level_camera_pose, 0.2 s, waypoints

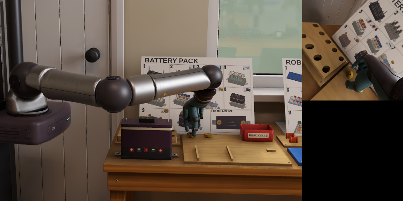R 142 449 1533, 0 100 0, -31 0 95, 27, tips 15 17 124, 15 76 126, 6 43 75, -9 40 66, -21 39 59. Base. Camera 475, 0 22 98, 100 -1 0
R536612633500600500469500595027t500500500i500500500m500500500r500500500l500500500 B500500500

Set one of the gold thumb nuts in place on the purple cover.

R536615633500600500469500595022t500503500i500494500m500501499
